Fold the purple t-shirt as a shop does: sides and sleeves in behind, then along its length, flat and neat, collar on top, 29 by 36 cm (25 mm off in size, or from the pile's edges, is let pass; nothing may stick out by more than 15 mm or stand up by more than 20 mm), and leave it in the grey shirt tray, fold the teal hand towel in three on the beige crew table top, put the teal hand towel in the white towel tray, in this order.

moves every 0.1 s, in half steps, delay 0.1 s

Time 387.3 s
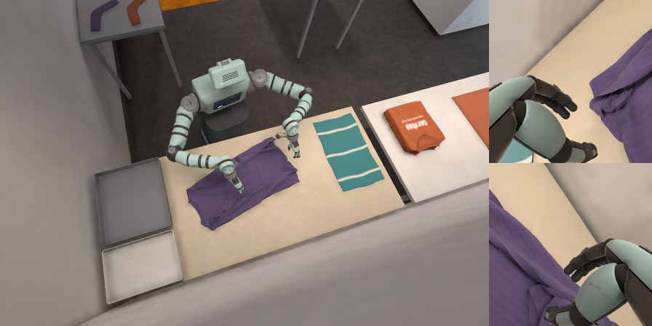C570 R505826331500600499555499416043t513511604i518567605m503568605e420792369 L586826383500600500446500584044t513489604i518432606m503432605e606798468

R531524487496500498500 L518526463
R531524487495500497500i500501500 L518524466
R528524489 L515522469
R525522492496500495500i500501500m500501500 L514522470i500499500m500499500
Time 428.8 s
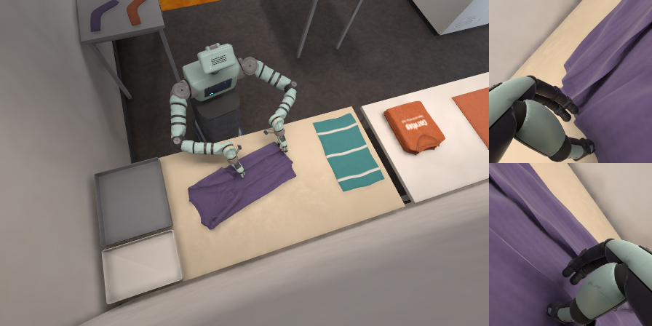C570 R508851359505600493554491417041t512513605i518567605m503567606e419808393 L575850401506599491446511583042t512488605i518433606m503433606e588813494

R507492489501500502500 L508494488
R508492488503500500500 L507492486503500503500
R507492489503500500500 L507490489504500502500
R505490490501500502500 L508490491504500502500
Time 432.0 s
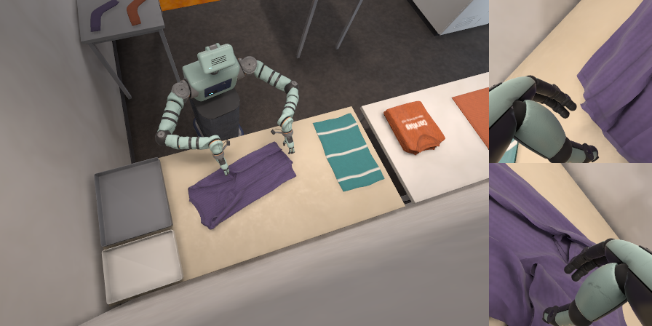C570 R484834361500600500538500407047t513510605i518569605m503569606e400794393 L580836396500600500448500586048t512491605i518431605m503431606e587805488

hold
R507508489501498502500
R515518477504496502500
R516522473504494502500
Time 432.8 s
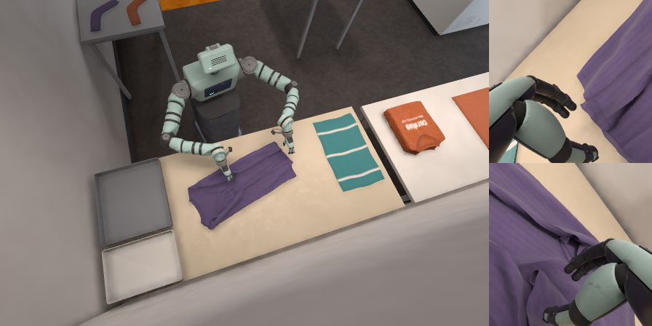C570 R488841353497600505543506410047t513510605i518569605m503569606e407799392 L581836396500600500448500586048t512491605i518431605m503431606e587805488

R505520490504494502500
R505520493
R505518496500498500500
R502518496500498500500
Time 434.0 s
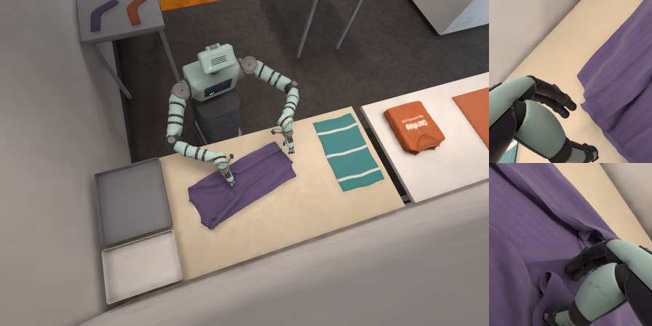C570 R491852349495599509548510413046t513510605i518569605m503569606e411805392 L581836396500600500448500586048t512491605i518431605m503431606e587805488

Rt500508499i500495500m500497499
R498498501t500502500i500498500m500498500
Rt500508499i500494499m500496499
Rt500498500i500501500m500499500
Rt499500500i500499500m500498500
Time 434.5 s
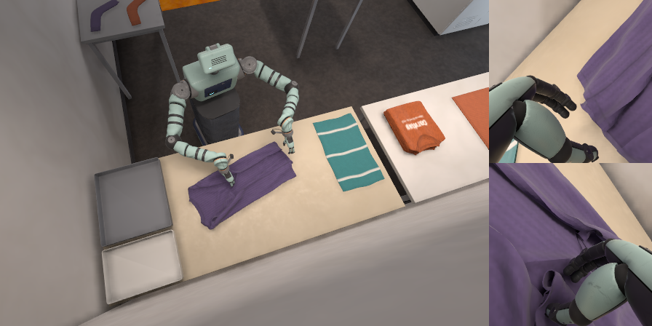C570 R491853349495599509548510413036t513516604i518564605m503565605e411805392 L581836396500600500448500586048t512491605i518431605m503431606e587805488

R501496502t500498500
Rt500502500i500498500m500498500
Rt500504500m500499500
R498498501t501515497i499491499m500495499
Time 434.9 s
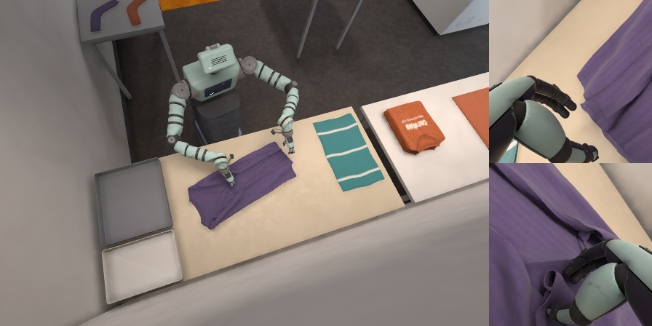C570 R491853349495599509548510413034t513516604i518563605m503563605e411805392 L581836396500600500448500586048t512491605i518431605m503431606e587805488

Rt500503500i500498500m500499500
R498496501t501513497i500491498m500495499
Rt499496502i500500501m500499501
Rt500501500i500499500m500499500
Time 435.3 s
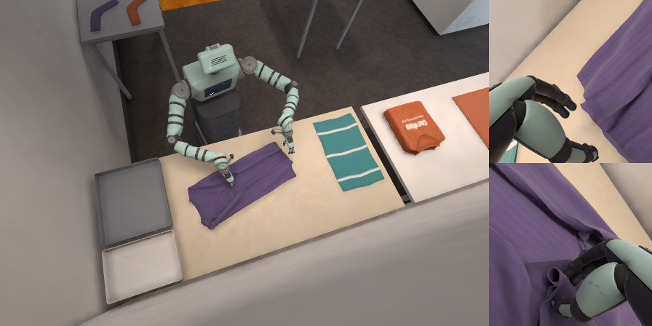C570 R491853349495599509548510413018t513526603i518556604m503559605e411805392 L581836396500600500448500586048t512491605i518431605m503431606e587805488

Rt501509498i500493499m500496499
Rt502523491i499484495m500491497
R498498501t503527488i499482493m500489497
Rt503522488i499485493m500490497
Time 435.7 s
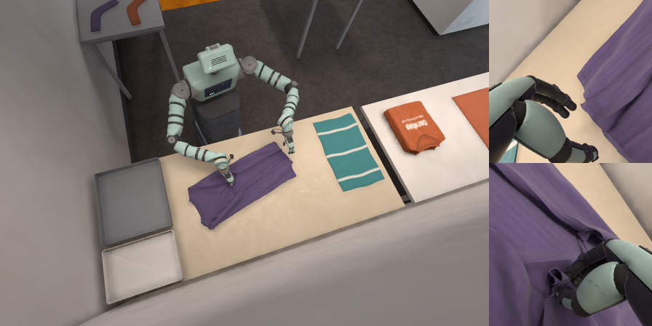C570 R491853349495599509548510413001t513537600i517549603m503552603e411805392 L581836396500600500448500586048t512491605i518431605m503431606e587805488

R500498503t503518491i500486494
Rt503518491i500484494
Rt504521489i501482493m501494498
Ri500481492m501493498
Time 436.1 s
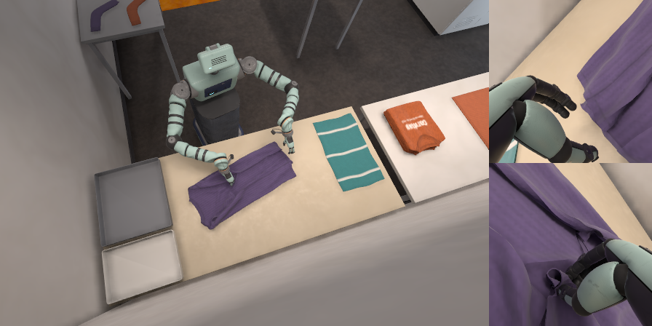C570 R491853349495599509548510413000t511537601i514549604m503550602e411805392 L581836396500600500448500586048t512491605i518431605m503431606e587805488

Rt505523488i503480492m501492498
R498498501t505523487i503480491
Rt504524487i500479490m500491497
Rt504524486i500478489m500490496
hold
Rt505525485
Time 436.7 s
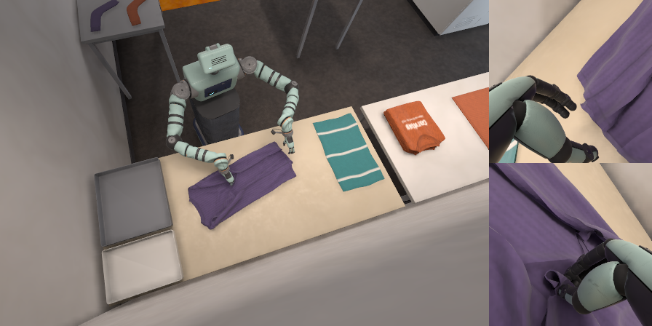C570 R491853349495599509548510413000t513538601i516549605m503548604e411805392 L581836396500600500448500586048t512491605i518431605m503431606e587805488

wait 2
R498494501
R498490501i500477489
R499486498
R500482497m501490495
R500478497t504526485
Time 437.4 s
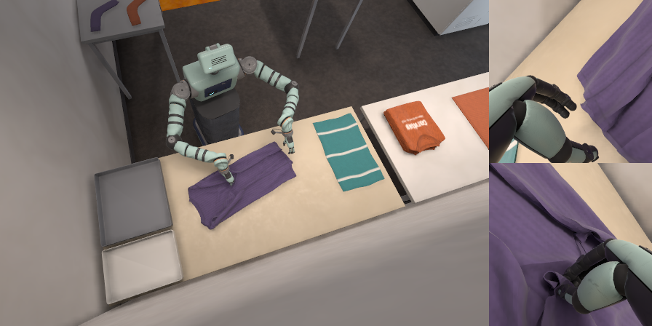C570 R491851348495599509548510413000t513537602i517548605m503548604e412804392 L580836396500600500448500586048t512491605i518431605m503431606e587805488

R500474494
R499472493
R500472494
R500480497i499477488
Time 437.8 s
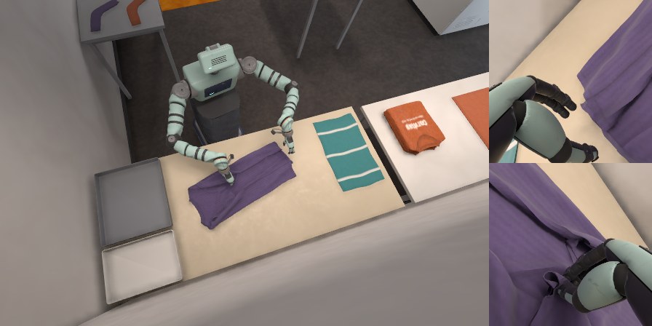C570 R491846347495599509548510413000t513538602i517549605m504548604e413802392 L581836396500600500448500586048t512491605i518431605m503431606e587805488

hold
Rt504526484m500489495
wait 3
R499492493497502500500
R498488483493504498500
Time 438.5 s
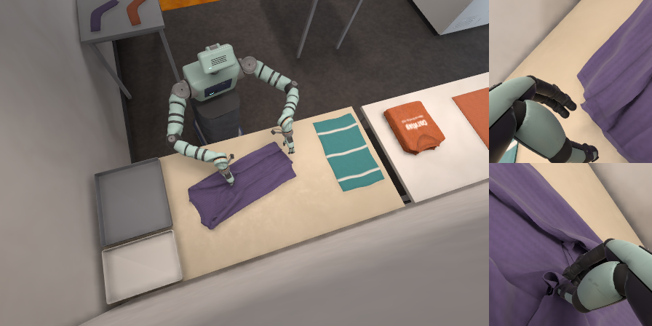C570 R492845346495600509548510413000t513538602i518548605m504548605e413801392 L580836396500600500448500586048t512491605i518431605m503431606e587805488

R497488481492506497500
R497490481492506494500
R497492481490506495500
R497494481492506497500
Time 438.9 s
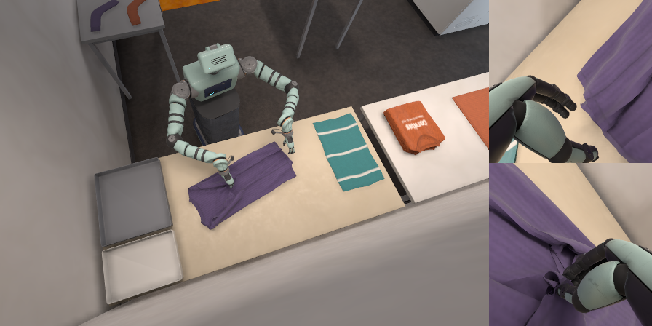C570 R491843341499600503544503410000t513538602i518548605m504548605e413801392 L581836396500600500448500586048t512491605i518431605m503431606e587805488

R497496481492506497500
R496496483492506497500
R496496483490506495500
R496496483490508495500
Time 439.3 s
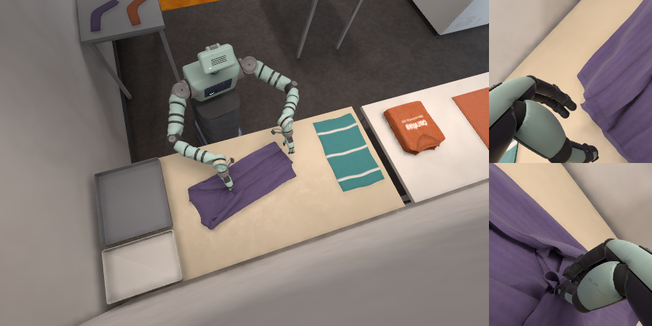C570 R491843336502600496540495408000t513538602i518548605m504548605e413802392 L581836396500600500448500586048t512491605i518431605m503431606e587805488

R496500483492506497500
R496502483493504498500
R494504481493504498500i498477488
R492508481492504497500
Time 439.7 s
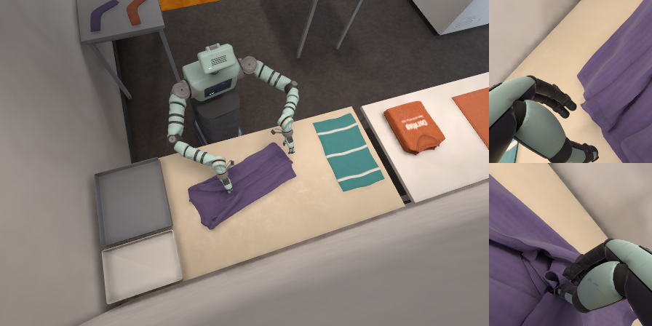C570 R490844331504599490536490407000t513538602i518548605m504548605e414803392 L581836396500600500448500586048t512491605i518431605m503431606e587805488

R492512481492504497500
R492512481493506498500
R493512482493506498500
R494510487492504497500
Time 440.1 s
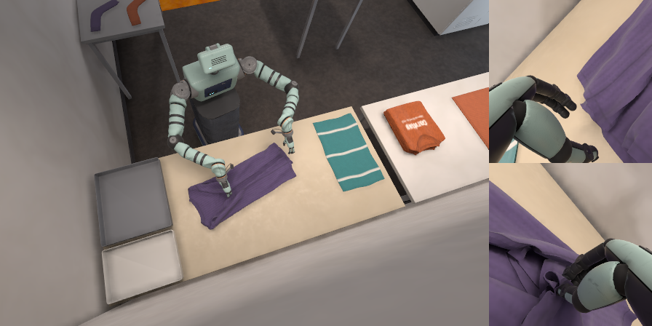C570 R489847326505599486532485407000t513538602i518548605m504548605e414806392 L580836396500600500448500586048t512491605i518431605m503431606e587805488

R495506488492504497500
R497504487493504498500
R499500490497502500500t503519490i498482492m500492496
R501496492503502500500t501503499i499494498m500498499
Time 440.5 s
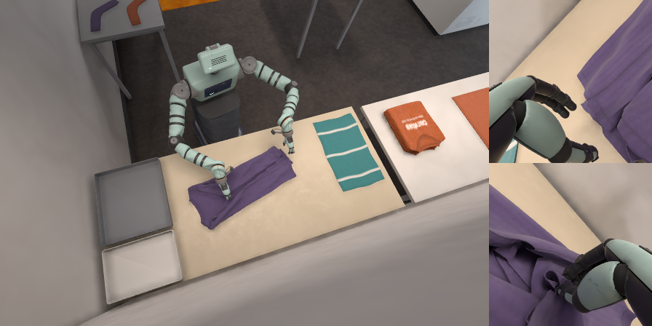C570 R489849323506598481529480407000t513538602i518548605m504548605e415807393 L580836396500600500448500586048t512491605i518431605m503431606e587805488

R501496492504502502500t500490502i499504500m500504500
R500496494504500502500t499490502i498503500m500502500
R500496494t499484502i498509500m500508500
R500496494503500500500t499493501i499504500m500503500
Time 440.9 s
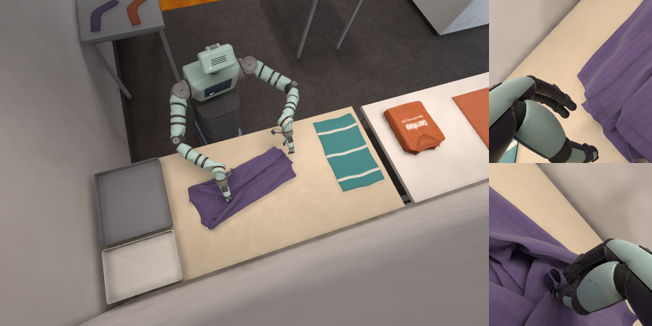C570 R489849321505599484529483406008t513529604i518551605m504551605e418807392 L581836396500600500448500586048t512491605i518431605m503431606e587805488

R500496494504500502500t500492500i500507500m500507500
R500496494504500502500t500498500i501502500m500502500
R502496496504500502500t500493500i500507500m500507500
R500496497504500502500t500498500i500502500m500502500
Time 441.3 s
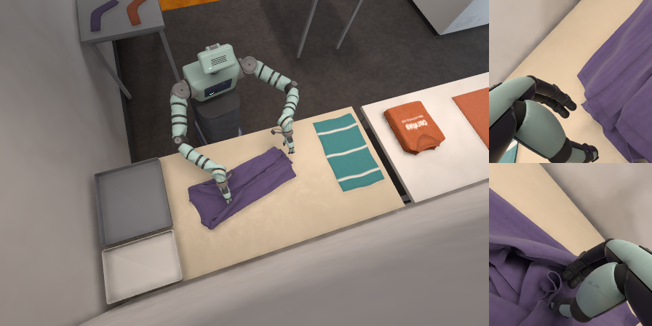C570 R489849319504599487529486405023t512521604i518557605m504557605e421806393 L581836396500600500448500586048t512491605i518431605m503431606e587805488

R500496497503500500500t500493500i500507500m500507500
R500496497503500500500t500498500i500502500m500502500
R500496497504500502500t500493500i500507500m500507500
R499496498504500502500t500492500i500507500m500507500
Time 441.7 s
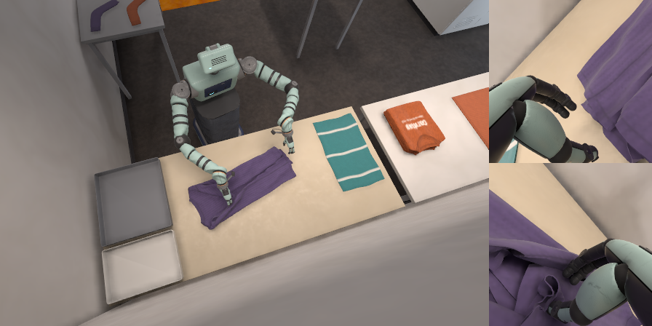C570 R490849317503600491529490405035t512516604i518563605m504563605e424805393 L580836396500600500448500586048t512491605i518431605m503431606e587805488

R500490500504500502500
R502484499504500502500
R500476497506500500500
R499470498506500500500
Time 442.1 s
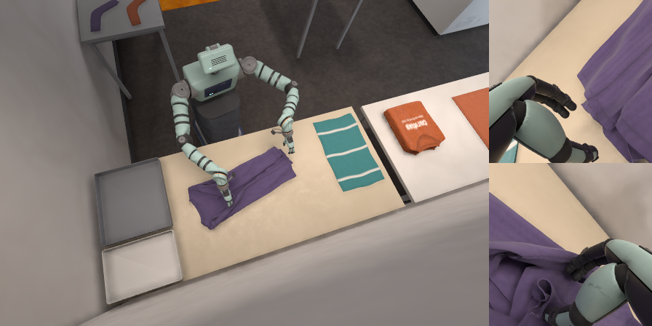C570 R490847317502600494529494405048t512509604i518569605m504569605e428803393 L581836396500600500448500586048t512491605i518431605m503431606e587805488

R500462500504500502500
R498458501504500502500
R500454503504500502500
R500456503504500502500
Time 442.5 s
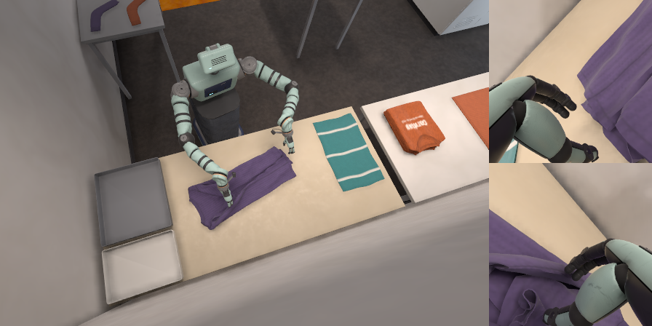C570 R491839316501600498530498404048t512509604i518569605m504569605e432799393 L581836396500600500448500586048t512491605i518431605m503431606e587805488

R500472503
hold
R498496504500500500500
hold
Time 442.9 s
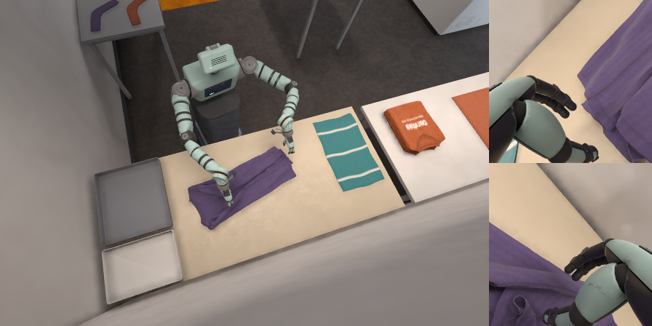C570 R491835316500600500530500404048t512509604i518569605m504569605e434797394 L581836396500600500448500586048t512491605i518431605m503431606e587805488

hold
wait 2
R494496505
hold
hold
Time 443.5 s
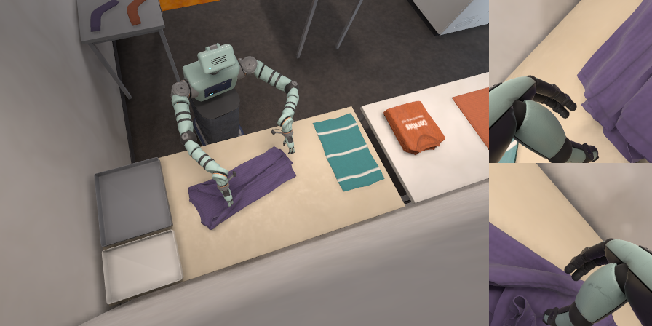C570 R491835316500600500530500404048t512509604i518569605m504569605e433797393 L581836396500600500448500586048t512491605i518431605m503431606e587805488

hold
R498494525500496500500e482498497 L494496508
R496492545500494500500e457502492 L486494515
R495490552500492500500e455506494 L484490519500498500500
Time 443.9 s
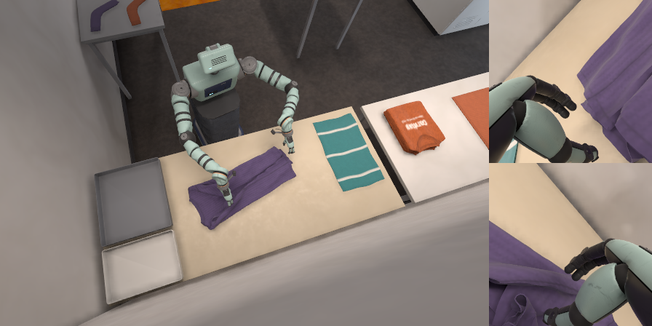C570 R491834319500600499531500405048t512509604i518569605m504569605e427797392 L580836397500600500448500586048t512491605i518431605m503431606e587804489

R496492551502492499500e462506496 L484492519
R498492549502492499500 L487492516
R498494549503492500500 L487494516
R498492549503492500500 L485492516500498500500
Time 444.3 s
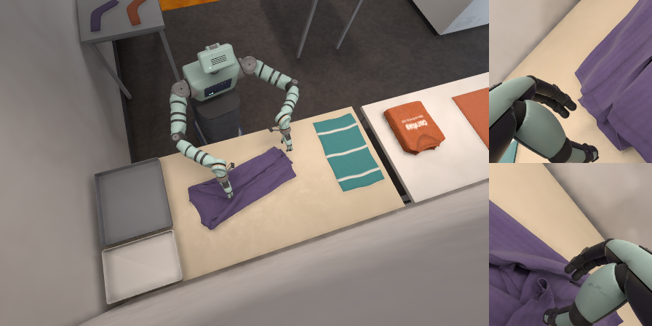C570 R490833331500600499538499407048t512509604i518569605m504570605e417797392 L576835401500600500448500585048t512491605i518431605m503431606e589804491

R496490548501492502500 L485492516
R496490548500492500500 L486492517
R498492549502492499500 L486492517
R499492548503492500500 L487492516500498500500
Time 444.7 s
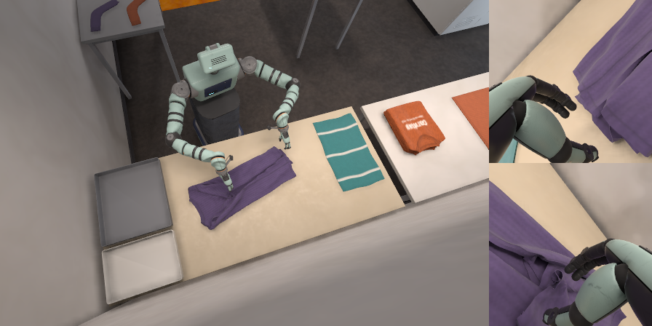C570 R490832340500600499542499409048t512509604i518569605m504570605e411797392 L574834404500600500447500585048t512491605i518431605m503431606e589803493

R498492547501492502500 L487492516
R498490547500492500500 L486492517
R496490548502492499500 L486492517
R498492549503492500500 L485492516
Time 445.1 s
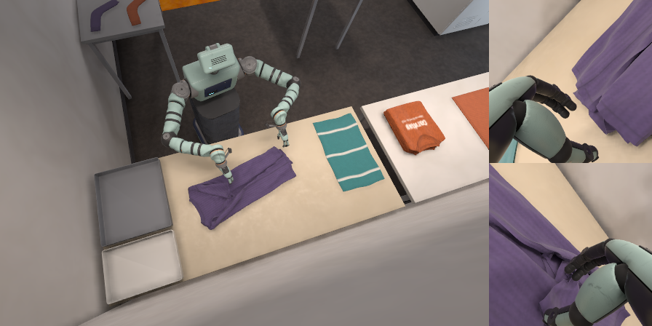C570 R489831350500600499548499412048t512509604i518569605m504569605e406796392 L571833407500600500446500584048t512491605i518431605m503431606e590802494

R498492544501492502500 L486494515500498500500
R499494527 L492496509
hold
R498496501
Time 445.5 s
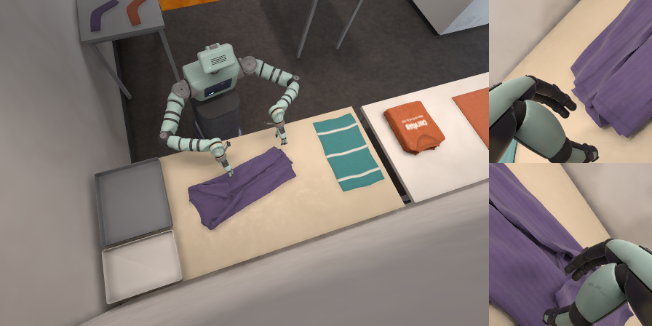C570 R489830357500600500552500414048t512509604i518569605m504569605e404795392 L569833409500600500445500584048t512491605i518431605m503431606e590801495

hold
hold
hold
R501496502
L500496503
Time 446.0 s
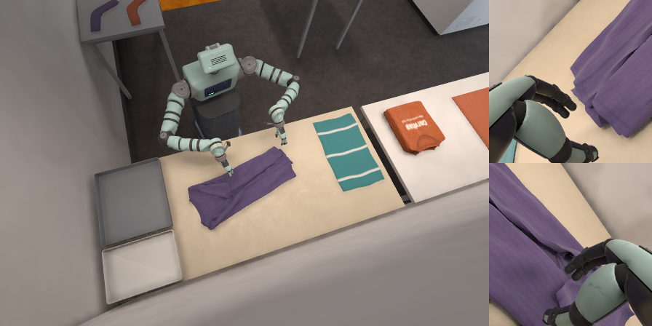C570 R489830357500600500552500414048t512509604i518569605m504569605e404795392 L569833409500600500445500584048t512491605i518431605m503431606e590801495

hold
hold
R515512490t500502500i500498500m500498500 L487510479t500498500i500502500m500502500
R530528477500498500500t501507500i500496500 L477522454t501494499i500504499m500503499
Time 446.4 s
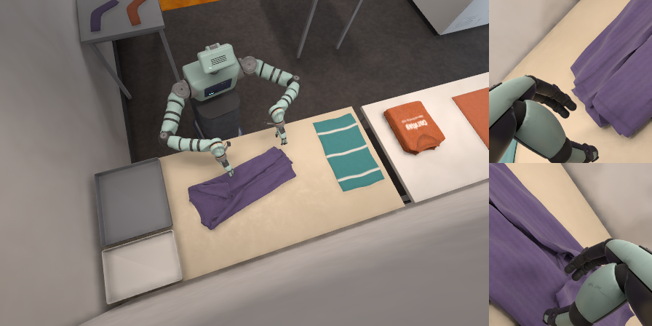C570 R491831356500600500552500414048t512509604i518569605m504569605e406796392 L568833407500600500445500584047t512491605i518431605m503431606e590802493

R532536473500496500500t500503500i500498500 L476528447t500499500i500502500m500503500
R530536477t500505500i500497500m500499500 L478528453t500495500i500504500m500505500
R526530481499498498500t501515498i500490499m500494499 L479524460t500492499i500505500m500503500
R524528485t500504500i500495500m500495500 L481522466t500499500i500502500
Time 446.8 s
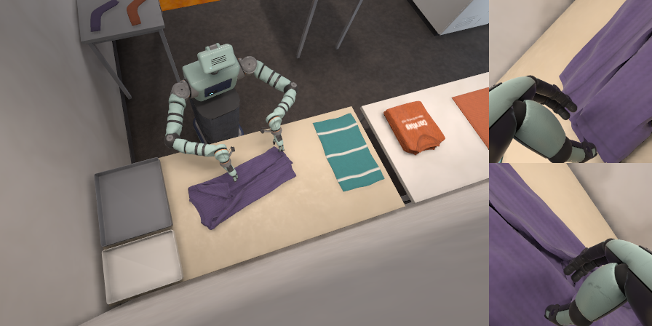C570 R497839351500600501553501415040t513514604i518566605m504567605e414801392 L564840397500600501445499584039t513487605i518435605m503435605e584806483

R521528487499498498500t500501500m500496500 L487522472t500499500i500501500
R516526489t500501500i500498500m500500501 L490522477t501490498i500507499m500505499
R513526491t500508499i500494499m500499500 L494524481t500499500i500502500m500502500
R510526494t500499500i500499500 L495524485t501492498i500506499m500503499
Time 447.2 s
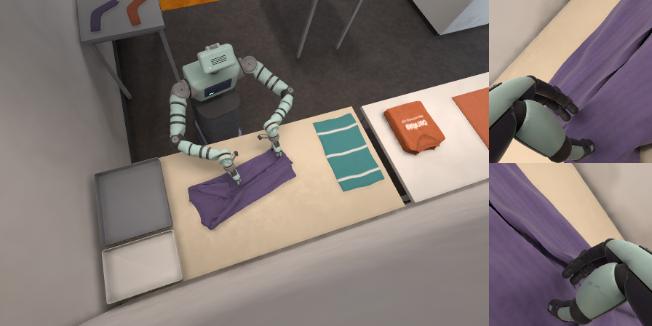C570 R502846347500600501554500416026t513522604i518558605m504563605e419805392 L561846390500600500445500584026t513479604i518441605m503439605e580810478

R509524495t500496501i500503500m500498500 L497522490t499503501i500498501m500500501
R507524496 L498522491
R504518499 L498516494
R503510500 L496510495i500499500
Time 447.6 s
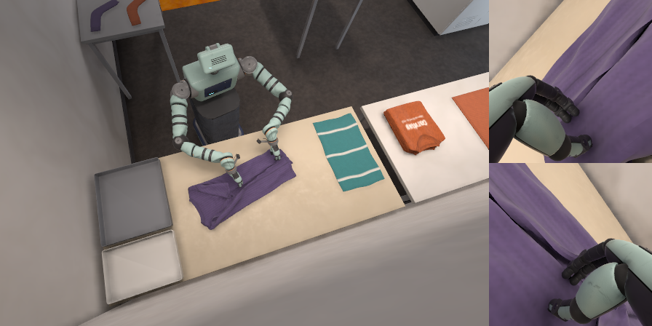C570 R504852346500600500554500416030t513518605i518561605m504561605e421808393 L561851387500600500445500584029t513481604i518439606m503439606e578813476

R501504502 L496504501t500501500
R498500504 L495500504
R497498508 L494498505
R495498510 L494498508
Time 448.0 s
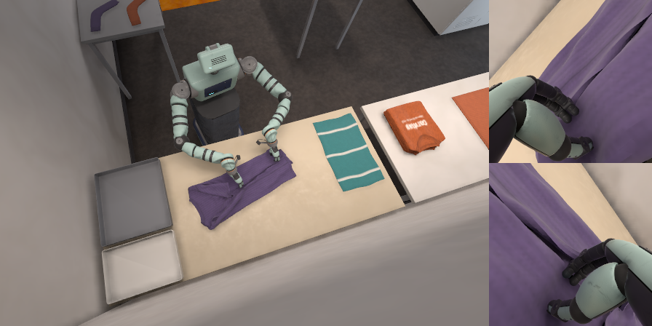C570 R504853346500600500554500416030t513518605i518561605m504561605e421809393 L560852387500600500445500584030t512482604i518439605m503439606e578813476

R493498511 L493498511
R493496514 L492496512
R490496516 L490496516t501501500
R489498518 L489498518
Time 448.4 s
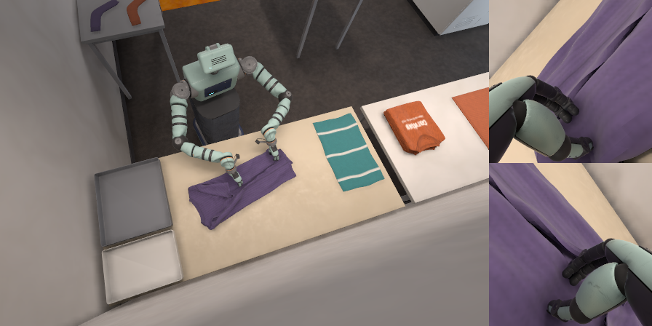C570 R503853348501600500554500416030t513518605i518561605m504561605e419809393 L559853389500600500445500584030t512482604i518439605m503439606e579814477

R487496519 L488498520t500501500
R485496523 L490496525
R484496524e483494499 L488496526
R484498524 L488498526e508496509
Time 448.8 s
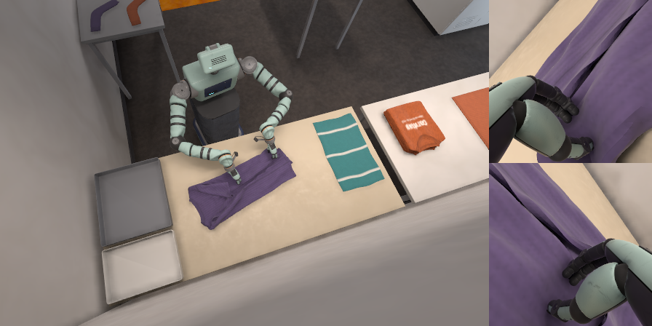C570 R500853353501600500554500416030t513518605i518561605m504561605e414809393 L556853394500600500445500584030t513482604i518439605m503439606e580814480

R489496515 L492498518
R495496507
hold
hold
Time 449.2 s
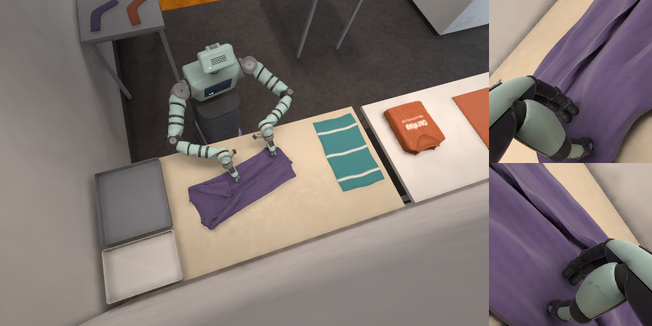C570 R498853355500600500554500416030t513518605i518561605m504561605e412808393 L555853396500600500445500584031t513482604i518439605m503439606e581813481

hold
R500498503
R500502503
L500498503
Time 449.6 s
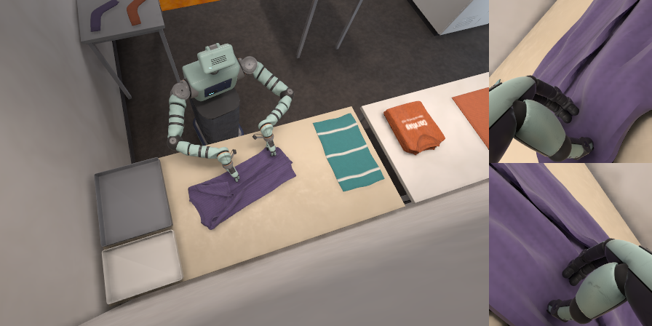C570 R498854355500600500554500416030t513518605i518561605m504561605e412808393 L555853396500600500445500584031t513482604i518439605m503439606e581813481

R498500501
hold
R498498504
R498498507 L498498504
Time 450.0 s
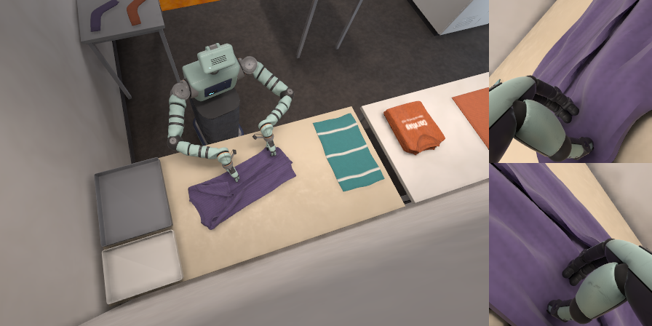C570 R498854355500600500554500416030t513518605i518561605m504561605e412809393 L555853397500600500445500584031t513482604i518439605m503439606e581813481

R497498508 L497498505
R493496511 L495496507
R492496512 L495496510
R492498512500498500500 L495498510
